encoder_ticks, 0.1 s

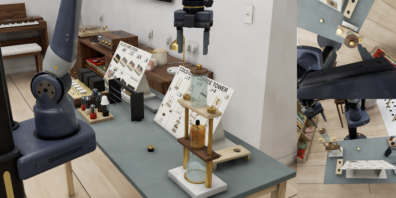R joints 49 26 58 0 96 -73, 372 -354 488, 0 0 -100, 42 -91 0, 69. Torso joints 573. Base. Camera -497 -1098 762, 63 69 -36, 73 -68 -2
2600,2346,2708,2047,3138,1213,69,573,0,0,2048

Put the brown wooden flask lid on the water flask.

2588,2285,2786,2047,3122,1225,80,573,0,0,2048
